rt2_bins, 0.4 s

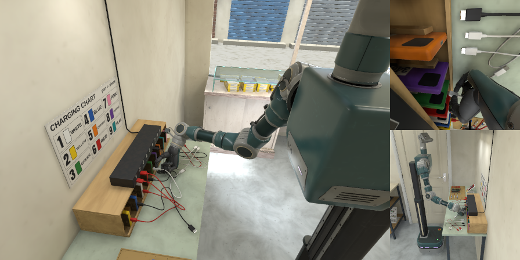R 527 -313 48, 58 80 -14, -19 -4 -98, 2, tips 17 34 106, 18 58 108, 7 45 63, -10 43 56, -21 41 51. Base. Camera 285 386 731, 8 -84 -54, -99 -12 3

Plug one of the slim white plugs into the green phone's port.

0 129 127 128 128 128 128 255 129 132 126 129 124 125 128 128 128 128 128 128 128 128 128 128 128 128
